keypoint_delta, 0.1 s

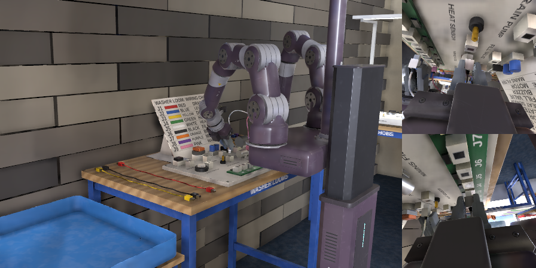R 261 408 1736, -40 78 -47, 76 0 -65, 17. L 122 407 1762, 42 76 49, -76 0 65, 17. Base. Camera 479, 0 20 98, 100 -1 0

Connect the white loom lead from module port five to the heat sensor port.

R499500499512500490486500512 L500500500512500490487500511 B500500500
